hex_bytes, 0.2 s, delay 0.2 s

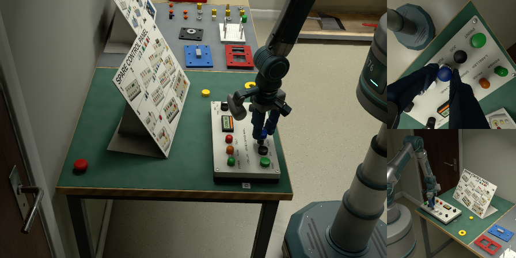R 228 826 974, 0 100 0, -87 0 -50, 28. Base. Camera 911, 3 64 77, 100 -4 0

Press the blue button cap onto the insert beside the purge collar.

7F67FE804800800800FFC800800800
